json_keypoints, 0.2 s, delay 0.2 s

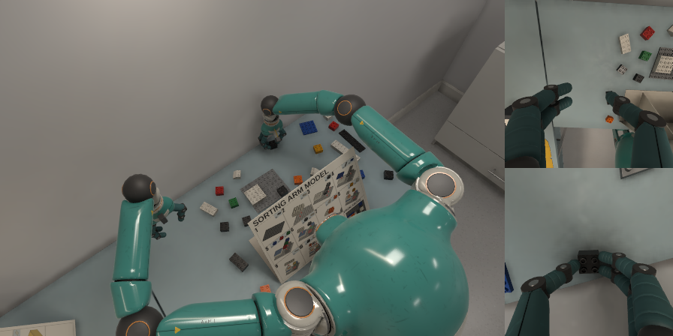R 635 -146 826, 0 0 -100, 28 96 0, 25, tips 0 -21 145, 12 21 146, -12 21 146. L 464 365 1064, 0 0 -100, -1 -100 0, 49, tips 0 34 145, 12 -32 146, -12 -32 146. Base. Camera 4 304 1932, 46 -24 -86, -59 -80 -9
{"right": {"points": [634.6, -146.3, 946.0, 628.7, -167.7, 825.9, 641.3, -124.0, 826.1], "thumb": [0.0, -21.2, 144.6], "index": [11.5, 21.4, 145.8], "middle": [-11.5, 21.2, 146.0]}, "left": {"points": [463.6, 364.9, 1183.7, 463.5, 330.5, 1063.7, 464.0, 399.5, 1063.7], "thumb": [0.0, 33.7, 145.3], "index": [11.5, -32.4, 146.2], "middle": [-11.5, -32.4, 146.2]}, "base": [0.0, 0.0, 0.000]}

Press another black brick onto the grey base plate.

{"right": {"points": [627.6, -140.7, 986.7, 624.0, -155.0, 866.6, 632.3, -125.6, 866.8], "thumb": [0.0, 4.1, 133.0], "index": [11.5, 2.0, 138.2], "middle": [-11.5, 0.3, 138.2]}, "left": {"points": [463.6, 365.0, 1183.8, 463.5, 330.2, 1063.8, 464.0, 399.8, 1063.8], "thumb": [0.0, 34.0, 145.3], "index": [11.5, -32.7, 146.3], "middle": [-11.5, -32.7, 146.3]}}
